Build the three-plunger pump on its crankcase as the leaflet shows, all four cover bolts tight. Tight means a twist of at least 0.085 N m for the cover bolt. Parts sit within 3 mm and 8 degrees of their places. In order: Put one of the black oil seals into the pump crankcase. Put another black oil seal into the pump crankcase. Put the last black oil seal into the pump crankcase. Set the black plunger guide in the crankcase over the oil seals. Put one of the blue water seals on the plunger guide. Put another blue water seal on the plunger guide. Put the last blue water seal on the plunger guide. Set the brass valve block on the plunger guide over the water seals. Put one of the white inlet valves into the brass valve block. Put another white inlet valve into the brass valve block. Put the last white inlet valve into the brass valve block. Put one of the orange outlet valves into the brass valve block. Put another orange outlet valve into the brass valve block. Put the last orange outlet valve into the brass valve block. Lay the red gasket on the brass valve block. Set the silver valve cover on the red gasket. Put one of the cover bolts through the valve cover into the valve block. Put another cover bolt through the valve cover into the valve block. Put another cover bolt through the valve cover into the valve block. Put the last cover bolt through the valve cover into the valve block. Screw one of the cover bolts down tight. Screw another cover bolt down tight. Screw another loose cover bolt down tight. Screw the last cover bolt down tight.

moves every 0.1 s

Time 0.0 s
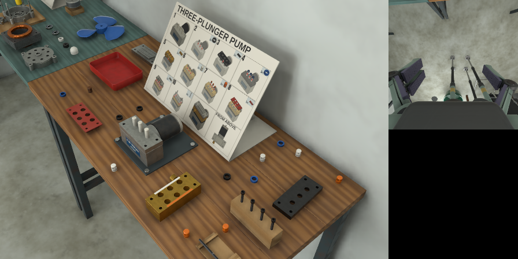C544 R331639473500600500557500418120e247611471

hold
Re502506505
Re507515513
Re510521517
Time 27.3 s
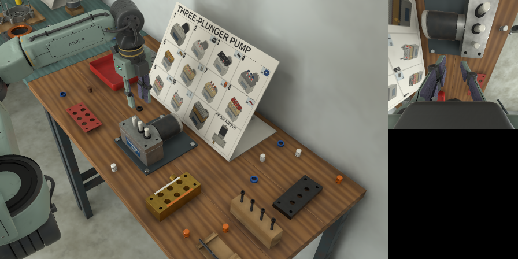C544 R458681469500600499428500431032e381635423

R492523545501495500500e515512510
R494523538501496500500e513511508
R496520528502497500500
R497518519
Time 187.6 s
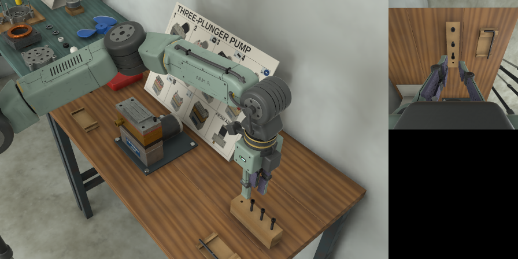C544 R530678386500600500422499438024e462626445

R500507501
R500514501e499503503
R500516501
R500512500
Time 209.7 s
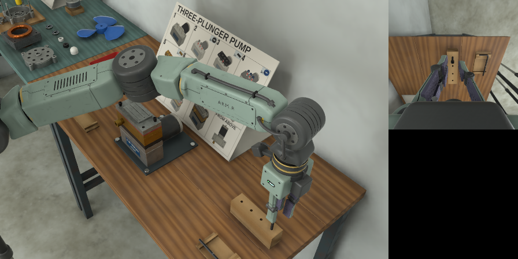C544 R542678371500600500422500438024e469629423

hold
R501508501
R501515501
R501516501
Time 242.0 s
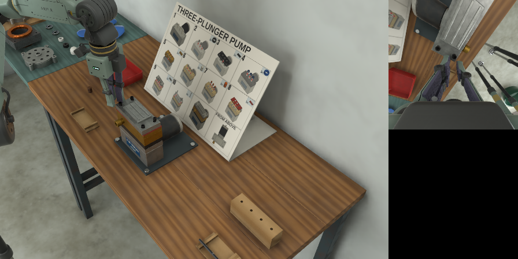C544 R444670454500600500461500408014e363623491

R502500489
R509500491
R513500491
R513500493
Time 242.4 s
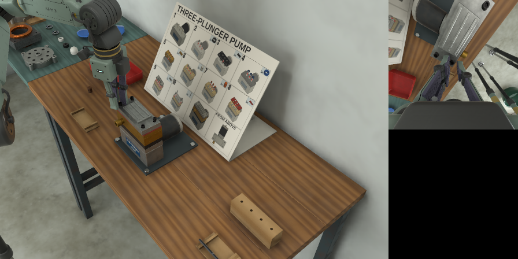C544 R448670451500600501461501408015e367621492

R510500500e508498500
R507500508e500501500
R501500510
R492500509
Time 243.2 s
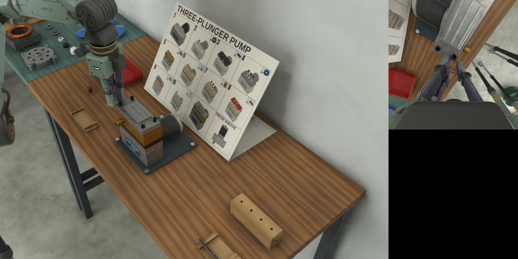C544 R444670453500600500461500408014e363623491

R502500489
R510500491
R513500491e515493501
R512500493
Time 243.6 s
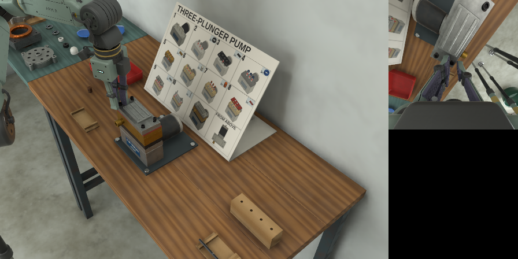C544 R448670451500600501461501408015e368620491

R509500500
R507500507
R502500509
R493500509
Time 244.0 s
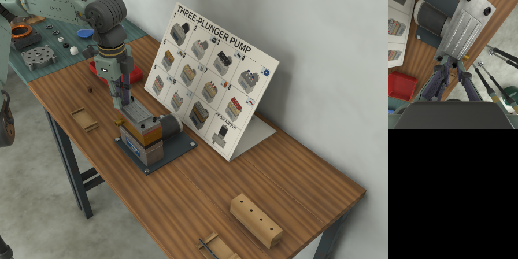C544 R449670452500600499460499408015e369621492

R488500509
R489500507
R497500501
R505500493
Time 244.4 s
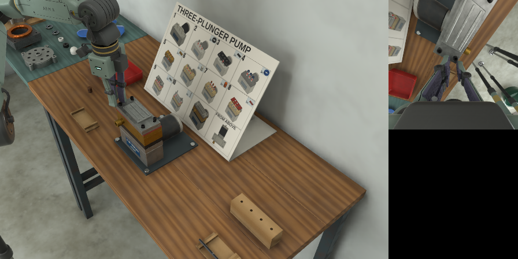C544 R446670454500600500461500408014e364623492

R506500493
R502500497
hold
hold
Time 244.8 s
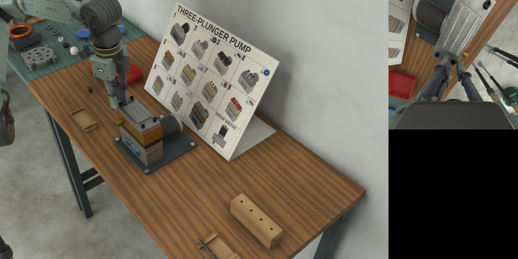C544 R447670452500600500461500408014e367622492

R493500499e491498498
R488500498
R495499497
R505499493
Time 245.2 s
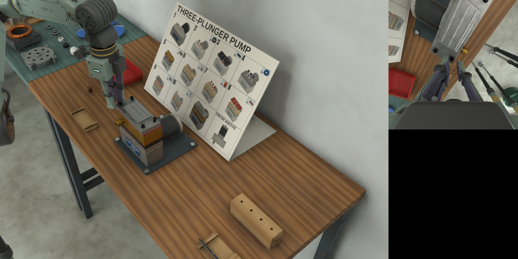C544 R445670452500600501461501408015e364621491

R511499492
R512499493
R510499500
R507499507
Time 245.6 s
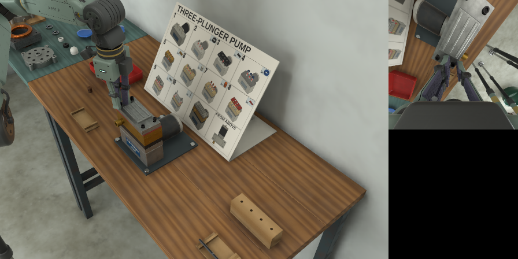C544 R449670452500600501461500408014e369620492

R500500510
R492500509
R488500509e481503498
R488501507
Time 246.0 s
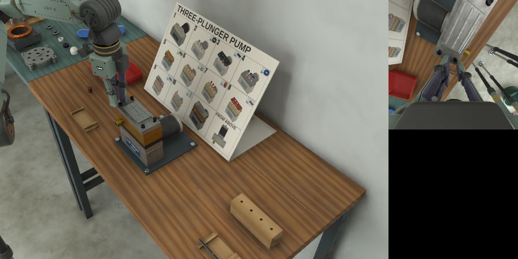C544 R446670455500600500461500408014e365622491

R491500498
R495500489
R502500489
R509500491
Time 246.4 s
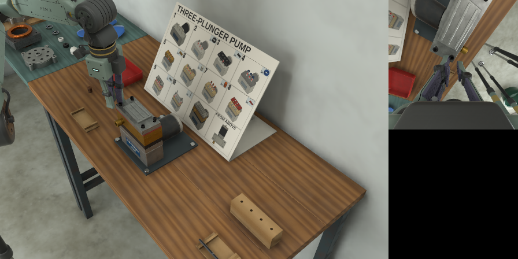C544 R445670452500600501461501408015e364621491

R513500491
R513500493
R510500501
R507500508
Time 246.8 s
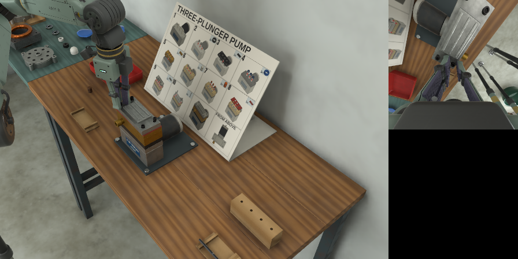C544 R449670452499600501461500408014e369620492

R501501510e492503500
R492501509
R488500510
R488500507
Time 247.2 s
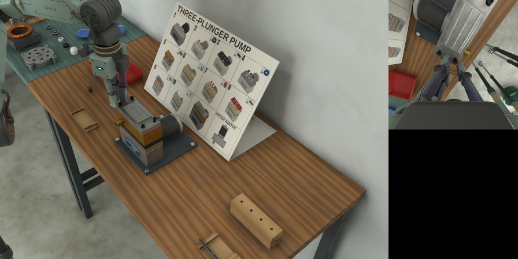C544 R446670455500600499461499408014e365621491

R490500499
R494500490
R502500489
R510500491
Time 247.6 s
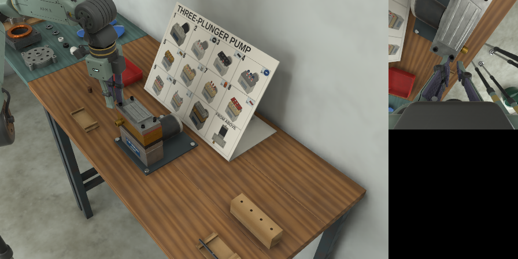C544 R445670453500600501461501408015e364621491

R512500491
R513500493
R510500500
R507500507e501499500
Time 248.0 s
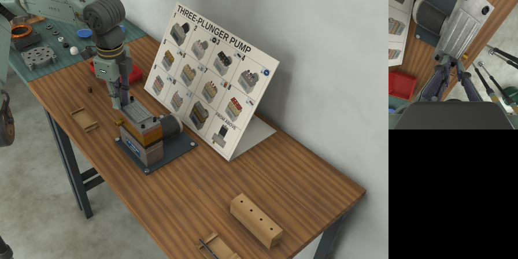C544 R449670452499600500461500408014e369620492

R501500510
R492500509
R488500509
R488500507
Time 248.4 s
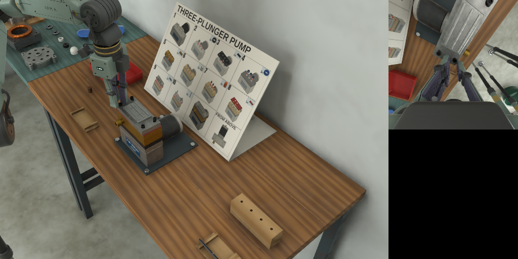C544 R446670454500600500461500408014e365621491

R490500499
R494500490
R502499489
R509499491
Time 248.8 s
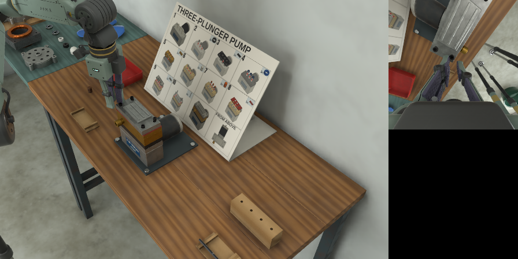C544 R445670452500600501461501408015e364621491

R513500491
R513500493
R511501500
R507501507
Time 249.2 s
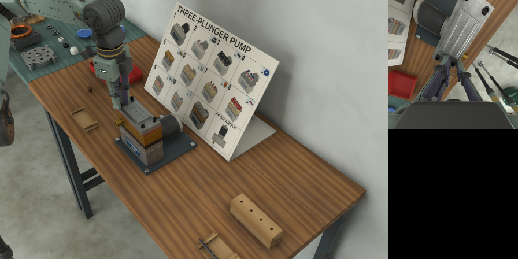C544 R449669452499600501461500408014e369620491

R501501509e492503500
R492501509
R488501510
R488502507
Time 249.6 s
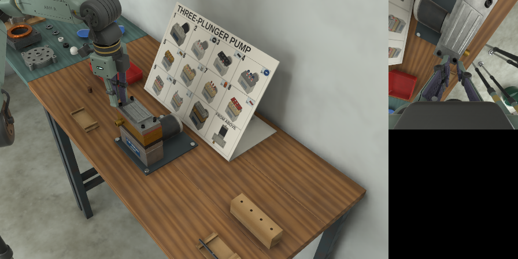C544 R446669454500600499461499408014e365621491

R490502500
R494500491
R502499489
R509500491
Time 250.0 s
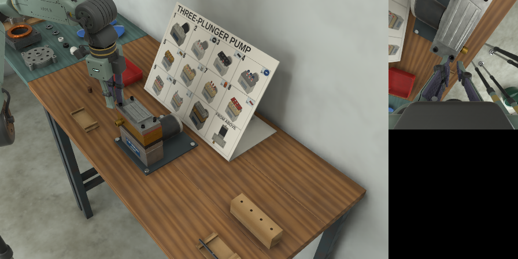C544 R445670452500600501461501408015e364621491

R513500491
R512499493
R510499500e508498501
R507500507e500501501
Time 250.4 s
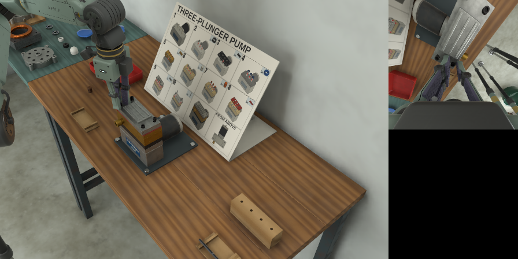C544 R449670452499600501461500408014e369619491

R501500510e493504500
R492500510
R488500509
R489502507
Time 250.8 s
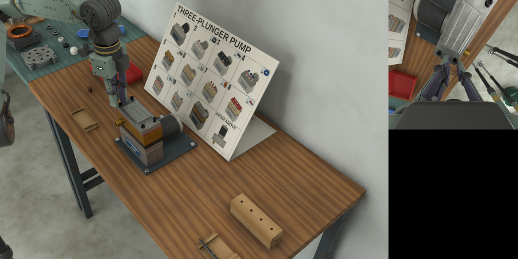C544 R446669454500600499461499408014e365621491

R497502500
R505500492
R506499492
hold
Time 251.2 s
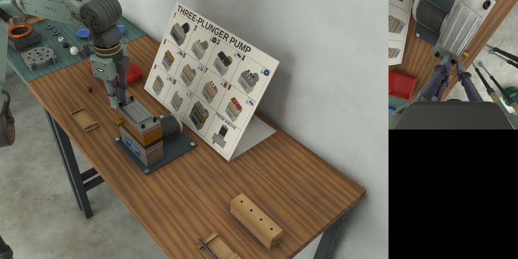C544 R447670452500600500461500408014e366621491

R500500500
hold
R499500500
R493500500
R488500499
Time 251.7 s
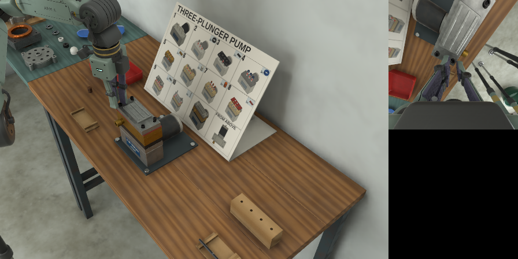C544 R446670452500600500461500408014e365621491

R496500496
R506501493e509494500
R512501492
R512501493
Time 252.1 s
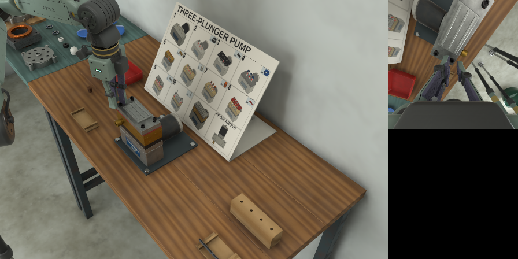C544 R447669452500600501461501408015e367619491

R510501500
R507501508
R501501510
R492501509
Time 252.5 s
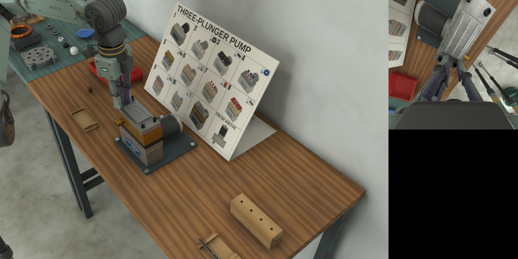C544 R449669452500600499460499408015e368620491

R487501509
R488501507
R490501499e490498497
R494501490
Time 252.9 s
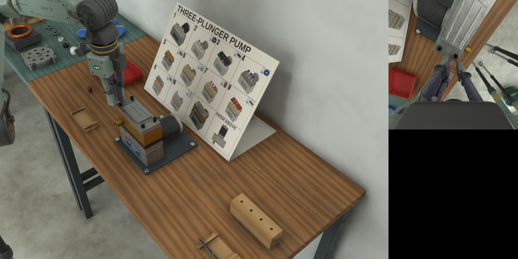C544 R444670454500600500461500408014e362622491

R502500489
R509500491
R512500491
R513501493
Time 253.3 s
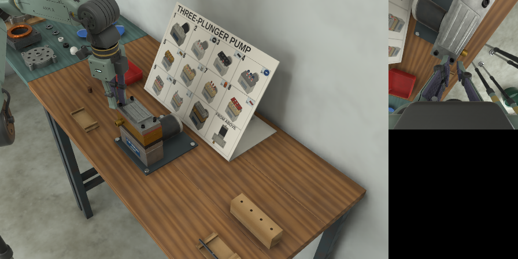C544 R447670452500600501461501408015e367619491

R511501500
R507500507
R501500509
R492500509e485503499
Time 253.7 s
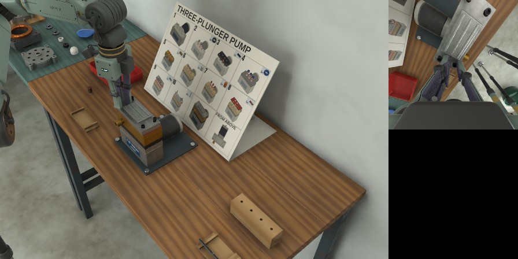C544 R449670452500600500460499408015e369620491

R487500509
R488501507
R490501499
R494500490
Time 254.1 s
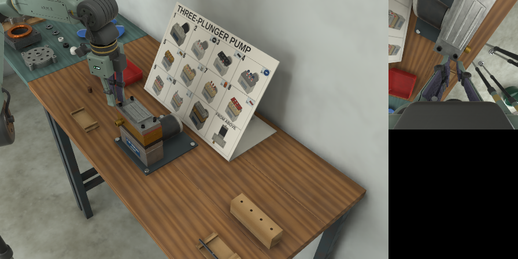C544 R444670454500600500461500408014e362621491

R502499489
R509499491
R512500491
R513500493
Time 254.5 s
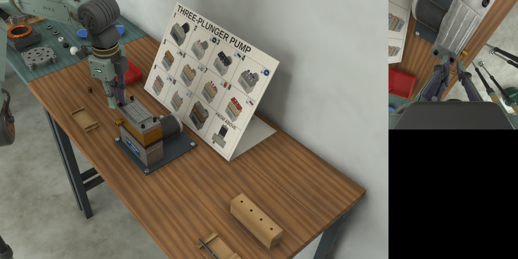C544 R447669452500600501461501408015e367619491

R511501500
R507501508e501501501
R501501510
R492500510
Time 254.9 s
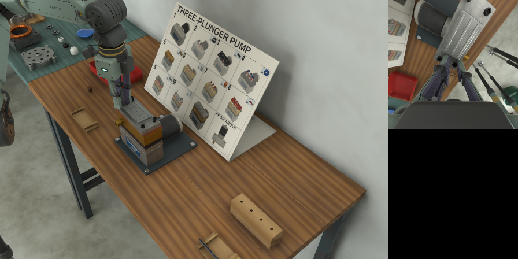C544 R449670452499600499460499408015e368619491

R488500510
R488500507
R491501499
R494500490
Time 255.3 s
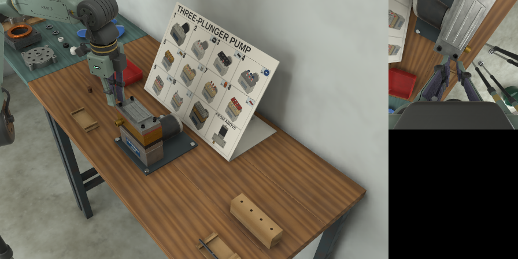C544 R444670454500600499461499408014e363621491

R502499489
R509500491
R512500491e515493500
R513500493
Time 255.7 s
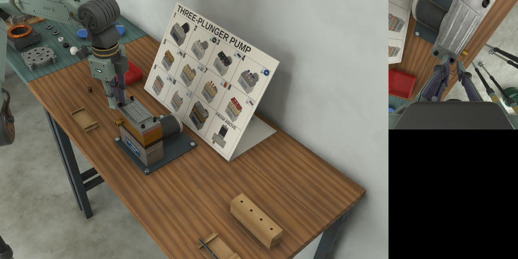C544 R447670452500600501461501408015e367619491

R511500500
R507500507
R501501509
R493501509
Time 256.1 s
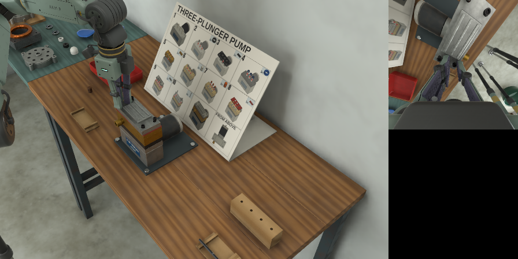C544 R449670452499600500460499408015e369619491

R488500509
R488500507
R490500500
R493501491e496496498
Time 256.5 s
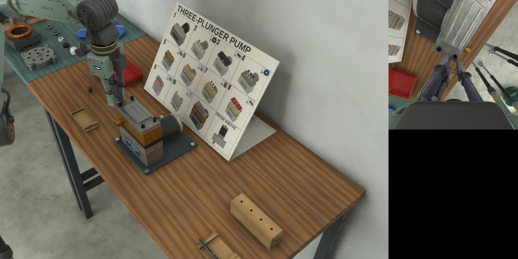C544 R445670454500600500461500408014e363621491

R502500489e505492499
R509500491
R513500491
R513500493
